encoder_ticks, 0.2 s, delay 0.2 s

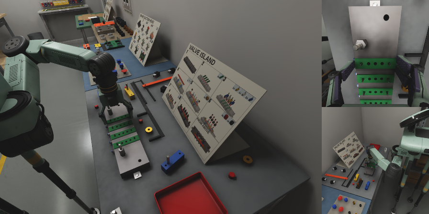R joints -96 109 73 142 65 85 -137, 491 92 42, -1 -1 -100, 100 -1 -1, 98. Torso joints 618. Base. Camera 481 -460 517, 27 72 -64, 91 -40 -6
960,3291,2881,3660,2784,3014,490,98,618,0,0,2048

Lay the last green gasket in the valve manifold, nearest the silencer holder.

960,3291,2880,3660,2783,3014,491,108,618,0,0,2048
